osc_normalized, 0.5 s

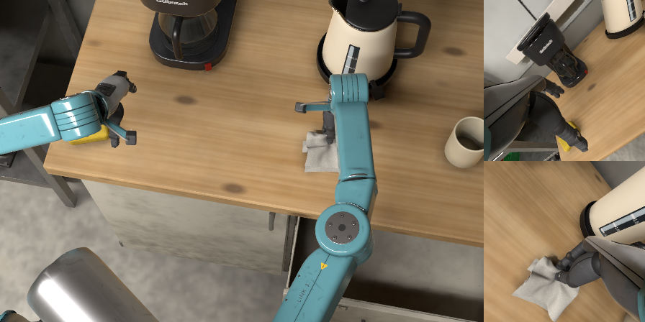R 661 -300 928, -43 -2 -90, 90 4 -43, 0, tips 15 38 124, 25 48 125, 7 50 124. L 558 103 1092, 0 0 -100, -100 0 0, 96, tips 15 12 123, 21 -106 124, 4 -106 125. Camera -5 -269 2344, 37 9 -92, 19 -98 -2

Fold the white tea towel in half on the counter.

[0.004, 0.000, -0.008, -0.009, -0.006, 0.000, 1.00, 0.000, 0.000, 0.000, 0.000, 0.000, 0.000, 0.000, 0.000, 0.000, 0.000, 0.000, 0.000, 0.000, 0.000, 0.000, -1.00, 0.000, 0.000, 0.000, 0.000, 0.000, 0.000, 0.000, 0.000, 0.000]
